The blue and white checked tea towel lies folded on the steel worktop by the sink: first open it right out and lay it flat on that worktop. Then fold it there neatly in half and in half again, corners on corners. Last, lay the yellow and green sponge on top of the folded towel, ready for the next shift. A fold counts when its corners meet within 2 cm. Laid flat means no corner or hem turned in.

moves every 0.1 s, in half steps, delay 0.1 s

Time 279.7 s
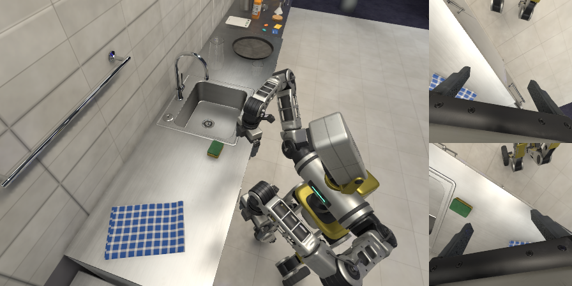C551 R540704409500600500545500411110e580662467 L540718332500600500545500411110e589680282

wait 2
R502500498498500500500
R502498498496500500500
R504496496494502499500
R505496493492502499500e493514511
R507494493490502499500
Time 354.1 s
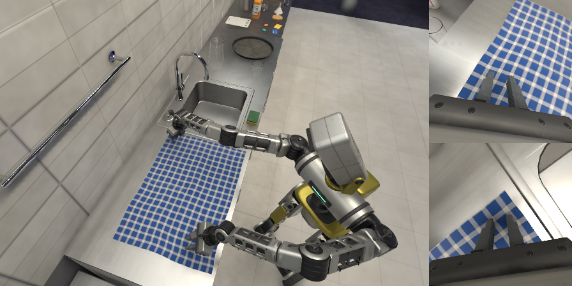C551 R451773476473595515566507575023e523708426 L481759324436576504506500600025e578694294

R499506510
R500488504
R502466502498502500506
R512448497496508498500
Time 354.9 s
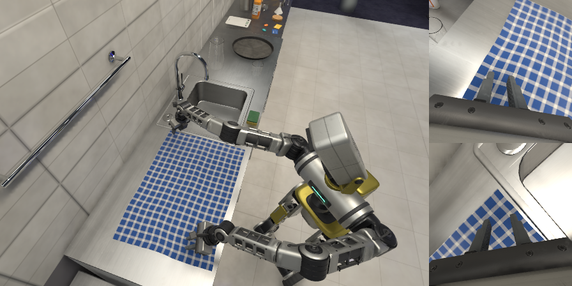C551 R458762478474596514576511564037e524697422 L481759324436577503506500600025e578694294

R591500482479558490503
R589502482481560488500
R591502480483560487500
R591502480485560487500
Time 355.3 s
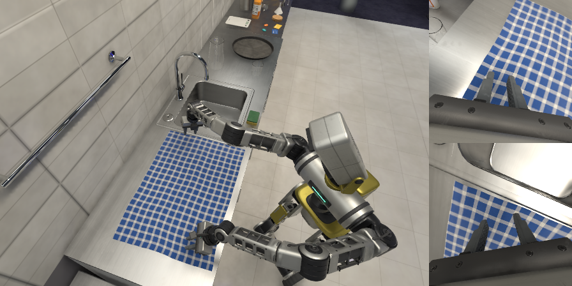C551 R477761474486599508596512523048e526689413 L481759324436577503506500600025e578694294

R589504482487560485500
R577504485491554485500
R563502486493542489500
R537500493495524492500
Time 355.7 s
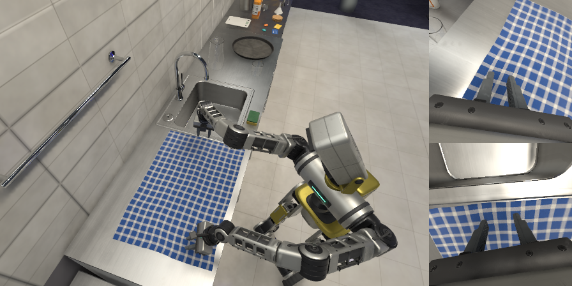C551 R496761470497600502598503479048e527687406 L481759324436577503506500600025e578694294

hold
hold
hold
R496516504 L478514504501500508497
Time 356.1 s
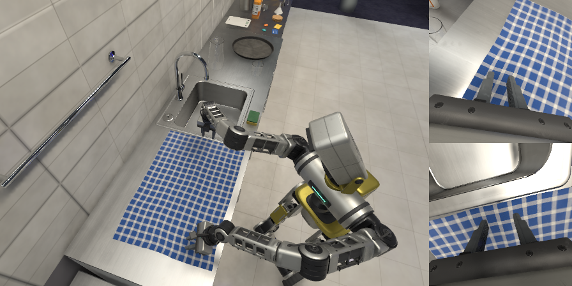C551 R500761469500600500595500469048e527686405 L481759324436577503506500600025e578694294

R493532509 L457528510501502516500e484548518
R491538511 L445536513502502518497e482566524
R493534509 L443534511502500520494e485572529
R495530507 L449534511502502520500e485570535
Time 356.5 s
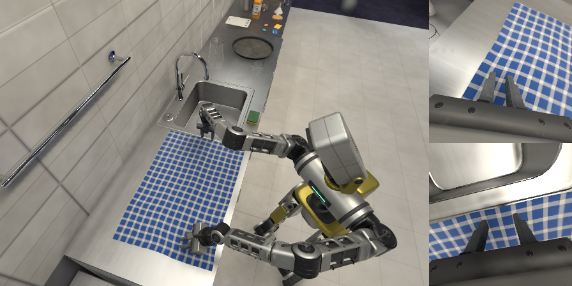C551 R499767470501600500595499469048e526690407 L473764326429571505507500600019e575703297

R494526505e496512504 L457534510501502516500e490566541
R496524502e497508508 L470530507499500510500e495556533
R498520502 L484526501499500506500e500542522
R500512502 L494518501
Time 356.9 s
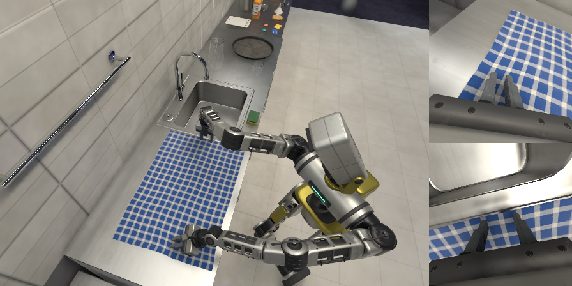C551 R498773471500600500595499469048e525693409 L464771328422562506507500600016e573717305

L500512500500500500497
L500512500500500498509
R500506500500500500490
R500506500500500500490
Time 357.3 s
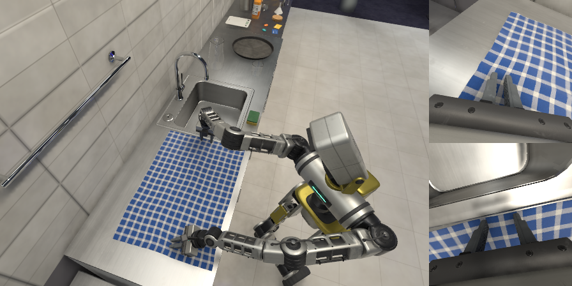C551 R498774472500600500595500469048e525693410 L463772328420560506508500600014e573719306

R500506500500500500490
R498506500500500500497
hold
hold
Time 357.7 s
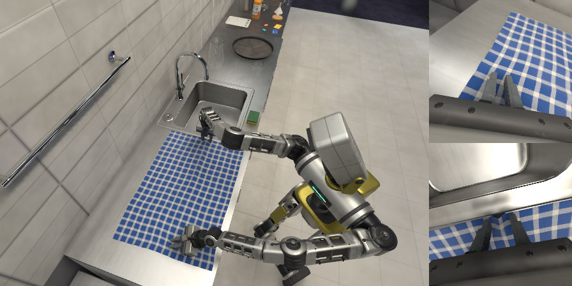C551 R498774472500600500595500469035e525693410 L463772328420560506508500600015e573719306

R498506500500500500490
hold
R498506500500502500497
hold
